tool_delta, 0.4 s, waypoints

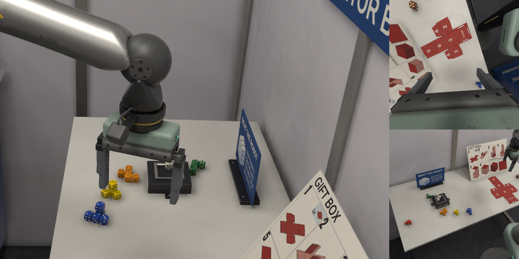R -44 537 769, 0 100 0, -97 0 24, 110. Base. Camera 843, 4 48 88, 100 -9 0

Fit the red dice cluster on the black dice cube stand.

R489504504500500502460 B500500500
